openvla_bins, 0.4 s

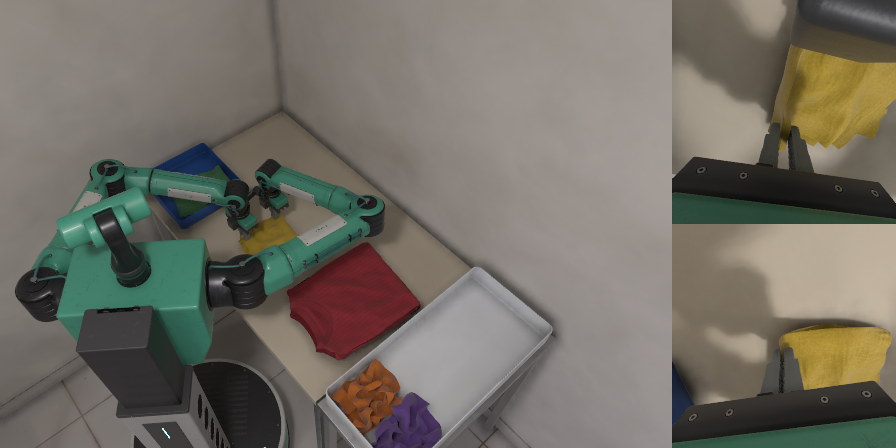R -211 -32 1916, 0 62 79, 68 58 -45, 3. L -305 37 1860, 0 61 79, 71 56 -43, 12. Base. Camera 1543, 0 -61 -79

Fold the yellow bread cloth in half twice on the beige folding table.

119 127 144 128 128 128 0 119 127 144 128 128 128 17 128 128 128
